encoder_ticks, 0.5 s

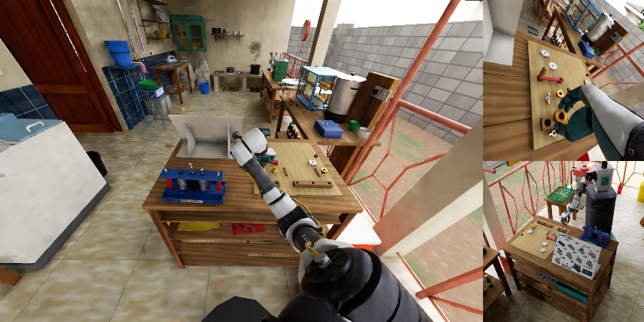R joints 29 35 96 -3 -108 64, 467 -525 947, 1 -1 -100, 23 -97 1, 25, tips 15 27 124, 24 67 125, 6 67 125, -10 42 56, -22 42 51. Torso joints 319. Base. Head -40 36. Camera 86 -62 1432, 59 -52 -62, -64 -76 3
2373,2449,3140,2019,821,2778,25,15,27,124,24,67,125,6,67,125,-10,42,56,-22,42,51,319,0,0,2048,1592,2452

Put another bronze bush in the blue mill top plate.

2512,2212,3099,1793,803,2613,10,16,40,121,23,60,123,6,60,123,-10,42,57,-21,41,52,320,0,0,2048,1592,2452
